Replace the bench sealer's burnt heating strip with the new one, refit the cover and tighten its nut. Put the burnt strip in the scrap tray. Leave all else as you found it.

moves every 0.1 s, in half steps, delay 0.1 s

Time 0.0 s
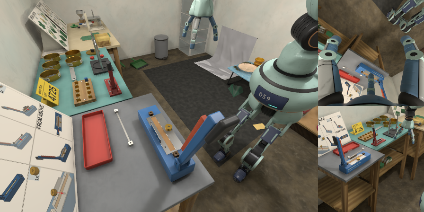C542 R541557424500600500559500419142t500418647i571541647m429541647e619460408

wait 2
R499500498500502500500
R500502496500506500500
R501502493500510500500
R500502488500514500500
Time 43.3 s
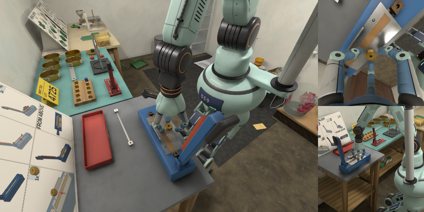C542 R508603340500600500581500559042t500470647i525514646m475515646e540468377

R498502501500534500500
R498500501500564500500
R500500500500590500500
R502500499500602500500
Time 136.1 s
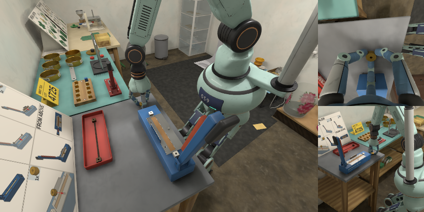C542 R478619389500600500599500485022t500481647i516509648m483510648e516478392

Rt500522488i474485482m527485482
hold
Rm525484483
hold
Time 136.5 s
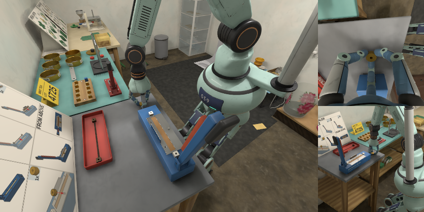C542 R478619389500600500599500485019t500483646i516508646m485510646e516478392

hold
R500492500
R500484500
R500470500
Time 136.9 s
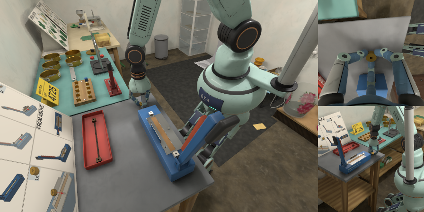C542 R478618389500600500599500485019t500483646i516508646m485510646e516478392

R500458500500498500500
R500454500
R500454500
R500456500500498500500
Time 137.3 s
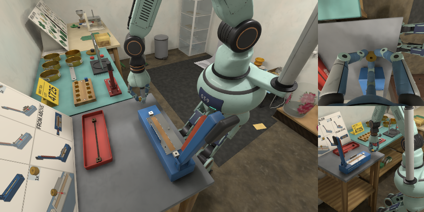C542 R478610389500600500599500486019t500483646i516508646m485510646e522473393

R501456497
R508460489500496500500
R513468482500492500500
R514472476499490498500
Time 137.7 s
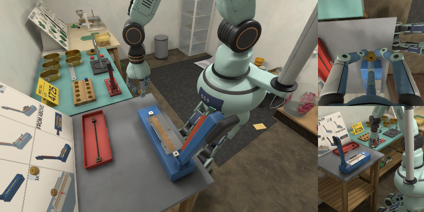C542 R478600388499600500599501488019t500483646i516508646m485510646e530467395

R516474471499490498500
R524484460500484500500i474487482m524483483
R533494448500476500500
R536498441500472500500
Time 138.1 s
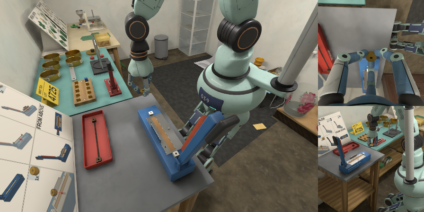C542 R483595381499600500600501497019t500483646i515508646m485509646e536465393

R537500439500472500500
R536500440499474498500
R536500440499474498500
R536500440499472498500
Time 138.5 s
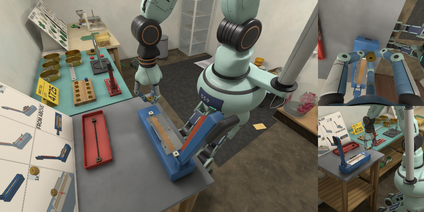C542 R491595368499600500598500518019t500483646i514509646m484508646e539464390

R537500439499472498500i476486483m526485483
R538500441500474500500
R536500441498474501500
R536500441497474499500
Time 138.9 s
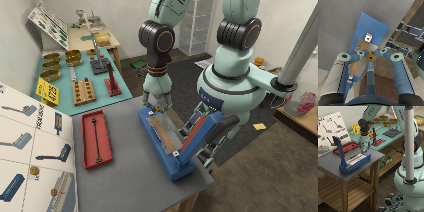C542 R499595354500600501592500538019t500483646i515509646m484509646e542464386

R535502442499474498500
R527510453499478498500
R520518466499484498500
R509520484
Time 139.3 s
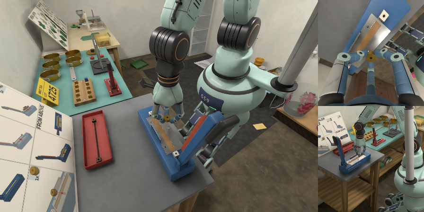C542 R507596342500600501584500555019t500483646i515509646m484509646e543465381

R502518495498498501500
R500510500
Ri476485484
R500500500
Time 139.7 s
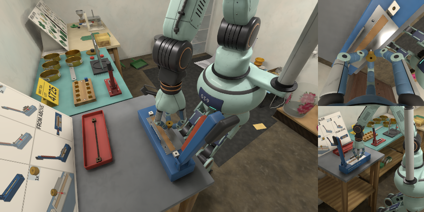C542 R508600340500600500582500558019t500483646i515509646m484509646e542466378

hold
hold
hold
R498502501
R498504501
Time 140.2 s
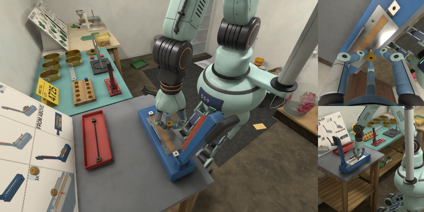C542 R508600340499600500582500558019t500483646i515508646m484509646e542467378

R498504501
R500504500
R500504500
R500504500
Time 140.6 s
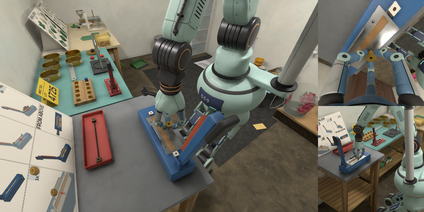C542 R508601340500600500582500558019t500483646i515508646m484509646e541467378

hold
R500502500
R500504500
R500504500
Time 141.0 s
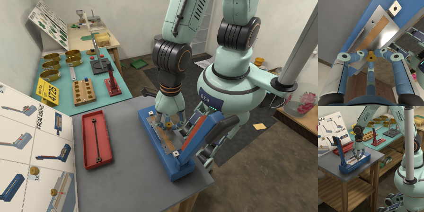C542 R508602340500600500582500558019t500483646i515508646m484509646e541467377

R500504500
hold
hold
hold
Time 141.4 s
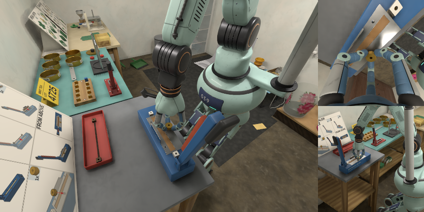C542 R508602340500600500582500558019t500483646i515508646m484509646e540468377

hold
R500502500
hold
R500504500
hold
R500502500
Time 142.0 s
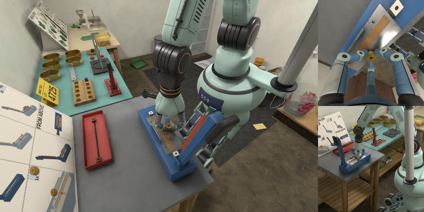C542 R508603340499600500582501558019t500483646i515508646m484509646e540468377

hold
hold
R500502500500546500500
R500502500500590500500
R500502500500606500500
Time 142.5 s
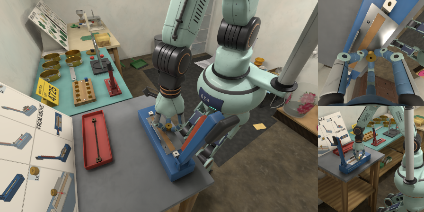C542 R508603340499600500593501537019t500483646i516508646m485509646e540468376

R500502500500608500500
R500500500500608500500i474487483m524483483
R500502500500608500500
R500502500499608498500
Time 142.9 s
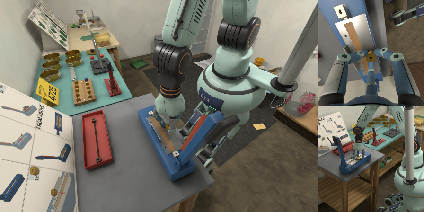C542 R508603340499600500590501457019t500483646i515508646m485509646e540468376

R500500500499606498500
R499502498500606500500
R499502498500608500500
R499500498500608500500
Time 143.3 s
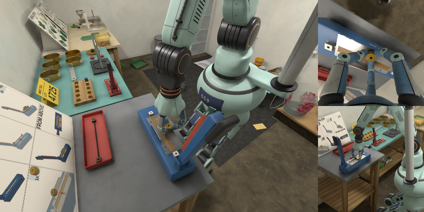C542 R508603340500600500531500405019t500483646i515508646m484509646e540468376

R499502498500608500500
R500502500498606501500
R500502500498606501500
R498502501500606500500
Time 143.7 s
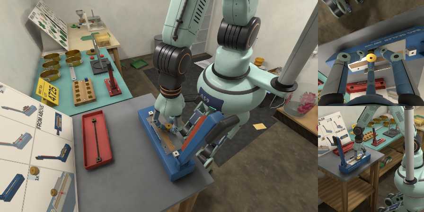C542 R508603340500600500452500413019t500483646i515508646m484509646e540468376

R498502501500608500500
R498502501500608500500
R498500501500610500500
R498502501500608500500
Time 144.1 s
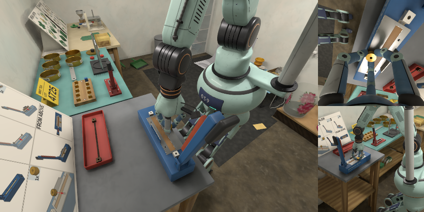C542 R508603340500600500403500475019t500483646i515508646m485509646e540468376

R498502501498608501500
R498500501498606501500
R498502501500608500500
R498502501500606500500
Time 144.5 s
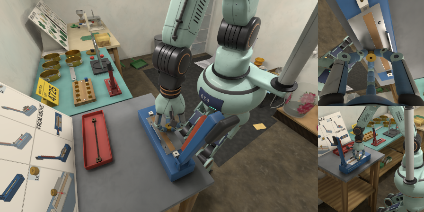C542 R508603340500600500416500555019t500483646i515508646m484509646e540468376

R498500501500608500500
R499502503500610500500
R501502502500610500500
R500500500500606500500
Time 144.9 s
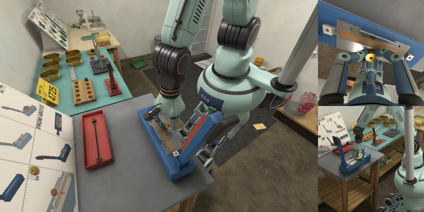C542 R508603340500600500483500599019t500483646i515508646m484509646e539468376

R500502500500600500500
R500502500500564500500
Rt500521488i475487484m524483483
hold
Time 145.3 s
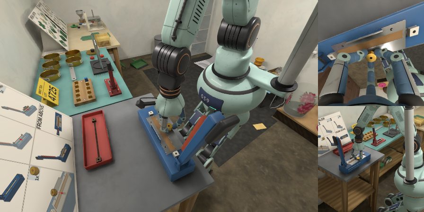C542 R507603340500600500540500592019t500483646i515508646m484509646e539468376

hold
Rt500511495i486493493m513491493
Rt500500501i500499500m501500500
Rt500498500i502501500m498501500
Rt500496500i503502500m497502500
Rt500490499i508505500m491505500
Rt500489500i509506500m491505500
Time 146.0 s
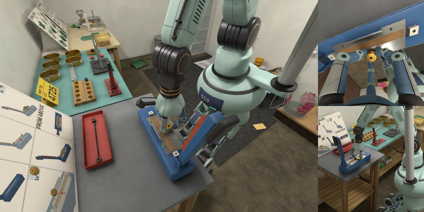C542 R508604340500600500540500592024t500480647i518509646m482510646e539468376

Rt500493500i506504500m494503500
Rm498501500
R500498500500492500500
R502498499500478500500
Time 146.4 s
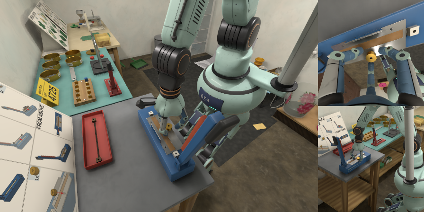C542 R508604340500600500540500592042t500471646i525514647m475515646e539468376

R503498501500452500500
R501500502500420500500
R500500500500402500500
R500500500500398500500
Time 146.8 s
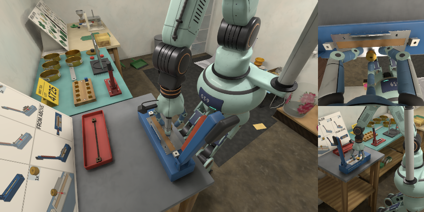C542 R508603340500600500503500600042t500471646i525514647m475515646e540468376

R500500500500396500500
R500500500500396500500
R500500500500396500500
R500500500500396500500
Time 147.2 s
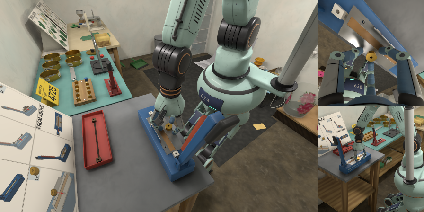C542 R508603340500600500431500573042t500471646i525514647m475515646e540468376

R500500500500394500500
R500500500500394500500
R500500500500396500500
R500500500500396500500
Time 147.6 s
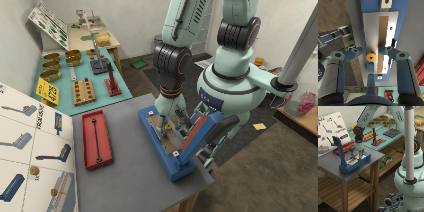C542 R508603340500600500400500501042t500471646i525514647m475515646e540468376

R500500500500396500500
R500500500500396500500
R500500500503396501500
R500500500503396501500
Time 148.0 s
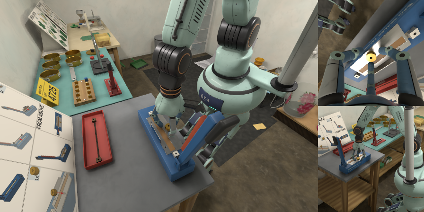C542 R508603340500600500430500429042t500471646i525514647m475515646e540468376

R500500500500394500500
R500500500500394500500
R500500500500394500500
R500502500500394500500
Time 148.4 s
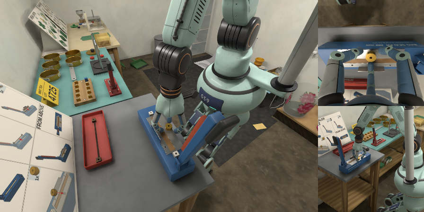C542 R508603340499600500501500400042t500471646i525514647m475515646e540468376

R500500500500398500500
R500500500502394499500
R500500500502394499500
R500500500500396500500
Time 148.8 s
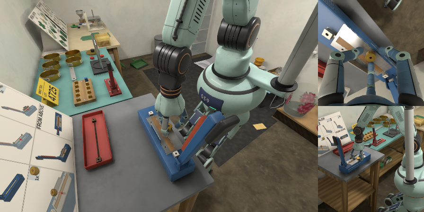C542 R508603340500600500573500432042t500471646i525514647m475515646e540468376

R500500500500396500500
R500500500500396500500
R499500498500394500500
R500500500500394500500
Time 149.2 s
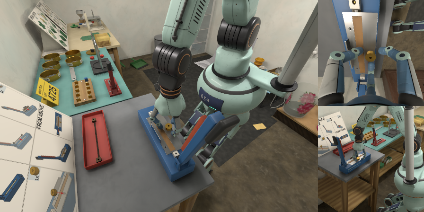C542 R508603340500600500600500505042t500471646i525514647m475515646e540468376

R500500500500418500500
R500500500500464500500
hold
hold
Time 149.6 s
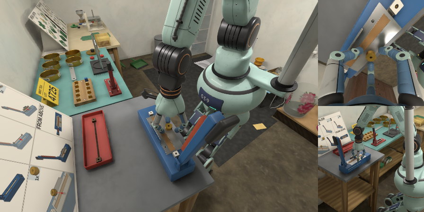C542 R508603340500600500582500558042t500471646i525514647m475515646e540468376

R500500500498500501500t500505500i496498500m504498500
hold
R500500500500500500500t500505500i496498500m504498500
Rt500505500i496497500m504498500
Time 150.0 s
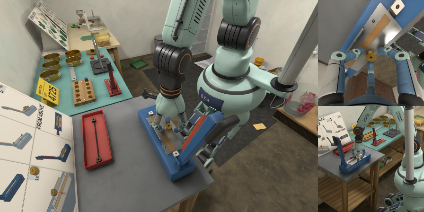C542 R508603340500600500582501558036t500474646i523513647m477513647e540468376

Rt500505500i496497500m504498500
Rt500505500i496497500m504498500
Rt500505500i496498500m504497500
Rt500499500i496498500m504497500
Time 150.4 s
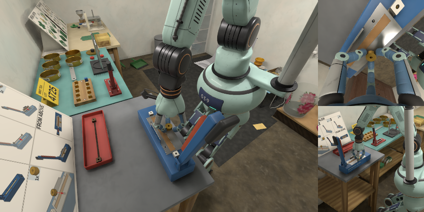C542 R508603340500600500582500558026t500480647i518510647m481511647e540468376

Rt500499500i499500500m504497500
Rt500501500m501500500
R500500500t500510496i489494494m510495494
Rt500517493i481489489m518490489
Rt500517492i480489488m519489488
Ri481489489m518490489
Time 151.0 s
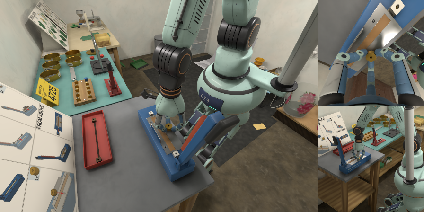C542 R508604340500600500582500558020t500482646i516509646m485509646e540468376

hold
Rt500515493
hold
R500498500500524500500
R500498500500568500500
R500498500500598500500
R501498502500606500500t500516492i480489488m518488489
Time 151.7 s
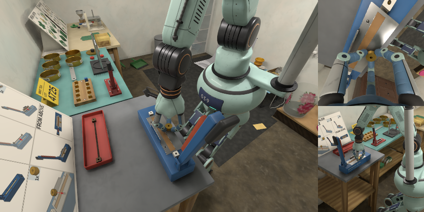C542 R508604340500600500593500537019t500482646i516509646m485509646e540468376

R501500502500608500500t500518490i477488486m521487486
R501500502500606500500t500520489i475487484m523486484
R501498502500606500500t500521488i474486483m525486483
R501498502500608500500
